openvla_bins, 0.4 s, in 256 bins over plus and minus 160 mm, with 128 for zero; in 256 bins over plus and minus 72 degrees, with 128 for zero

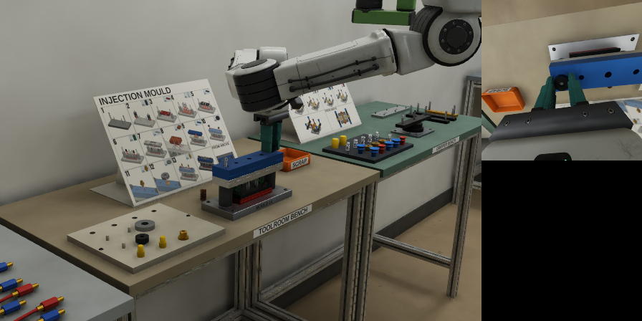R 79 -38 1589, -2 95 30, -61 23 -76, 27. Base. Camera 570, 2 -95 -30

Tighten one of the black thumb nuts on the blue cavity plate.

128 128 127 126 212 154 40 128 128 128
